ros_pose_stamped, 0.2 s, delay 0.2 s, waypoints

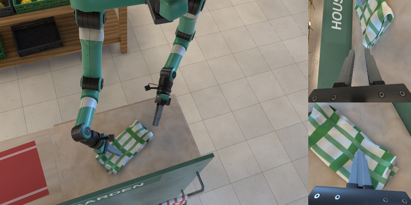R 405 -198 1157, 23 54 -81, 92 -39 1, 0. L 318 0 1192, 82 -45 -34, -44 -13 -89, 23. Base. Camera 810 -250 2488, -41 19 -89, 27 96 8
right_pose: {position: {x: 0.4052, y: -0.1978, z: 1.1574}, orientation: {x: -0.792, y: -0.528, z: -0.258, w: 0.167}}
right_gripper: {position: 0.0000}
left_pose: {position: {x: 0.3182, y: 0.0004, z: 1.1917}, orientation: {x: -0.526, y: 0.627, z: -0.535, w: 0.208}}
left_gripper: {position: 0.0234}
base: {forward: 0.0000, left: 0.0000, turn_left: 0.000}

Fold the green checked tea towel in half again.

right_pose: {position: {x: 0.4045, y: -0.1966, z: 1.1554}, orientation: {x: -0.795, y: -0.524, z: -0.257, w: 0.167}}
right_gripper: {position: 0.0005}
left_pose: {position: {x: 0.3172, y: 0.0003, z: 1.1923}, orientation: {x: -0.759, y: 0.302, z: -0.572, w: -0.071}}
base: {forward: 0.0000, left: -0.0004, turn_left: 0.000}
